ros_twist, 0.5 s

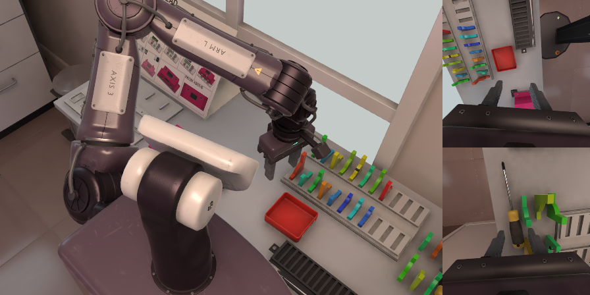R 594 -305 68, 0 9 -100, -1 100 9, 47. L 430 107 266, 0 1 -100, -97 23 0, 55. Base. Camera -77 -194 1038, 46 44 -77, 69 -72 0

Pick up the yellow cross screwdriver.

right_twist: {linear: {x: 0.000, y: 0.001, z: -0.080}, angular: {x: 0.00, y: 0.00, z: 0.00}}
right_gripper: {position: 0.047}
left_twist: {linear: {x: 0.000, y: 0.000, z: 0.000}, angular: {x: 0.00, y: 0.00, z: 0.00}}
left_gripper: {position: 0.055}
cmd_vel: {linear: {x: 0.000, y: 0.000}, angular: {z: 0.000}}
